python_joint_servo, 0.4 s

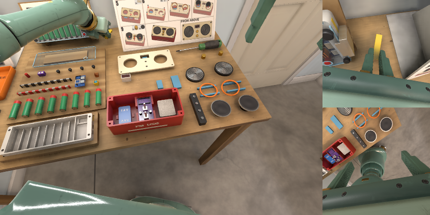R joints 136 38 -95 106 -103 121 -153, 453 -158 288, 0 0 -100, 0 -100 0, 110. L joints 90 40 -85 58 85 -54 35, 758 358 40, 60 -3 -80, -5 -100 0, 13. Torso joints 227. Base. Camera 183 12 446, 52 9 -85, 17 -99 0
right.servo_j([2.366, 0.669, -1.657, 1.847, -1.791, 2.111, -2.673])
right.gripper.move(0.110)
left.servo_j([1.571, 0.704, -1.478, 1.007, 1.492, -0.945, 0.603])
left.gripper.move(0.013)
torso.move(0.227)
base.move(0.000, 0.000, 0.000)

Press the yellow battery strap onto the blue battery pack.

left.servo_j([1.599, 0.870, -1.457, 1.303, 1.540, -1.028, 0.600])
left.gripper.move(0.000)
